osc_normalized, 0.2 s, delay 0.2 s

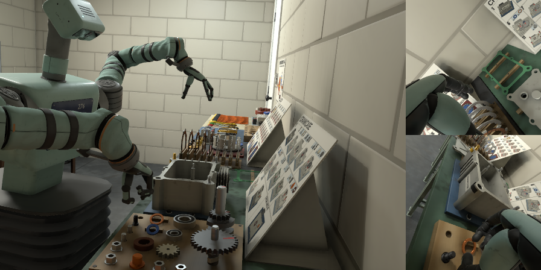R 404 -160 934, 1 0 -100, 36 93 1, 11, tips 14 23 91, 15 56 92, 6 36 62. L 353 423 1132, 0 0 -100, -99 -16 0, 81, tips 13 10 103, 18 -89 104, 3 -90 105. Camera 741 -872 1241, -26 95 -18, 96 28 6

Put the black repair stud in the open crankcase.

[-0.009, 0.007, -0.109, -0.004, 0.016, 0.001, 0.73, 0.000, 0.000, 0.000, 0.000, 0.000, 0.000, 0.000, 0.000, 0.000, 0.000, 0.000, 0.000, 0.000, 0.000, 0.000, -1.00, 0.000, 0.000, 0.000, 0.000, 0.000, 0.000, 0.000, 0.000, 0.000]
